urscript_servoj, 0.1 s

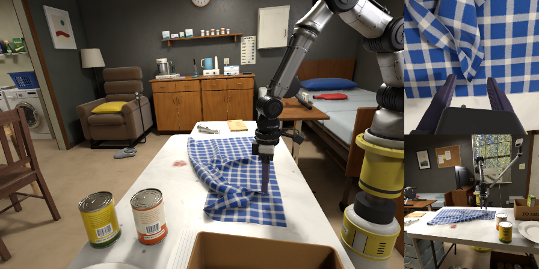R joints -16 28 24 102 0 26 29, 389 115 46, 0 0 -100, -21 -98 0, 44. Camera 476 694 419, 16 -93 -34, -99 -14 -6
servoj([-0.2873, 0.4955, 0.4132, 1.7773, -0.0030, 0.4539, 0.4995])
rq_move(115)

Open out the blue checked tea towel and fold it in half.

servoj([-0.2451, 0.4596, 0.3782, 1.7668, -0.0464, 0.5307, 0.5443])
rq_move(104)
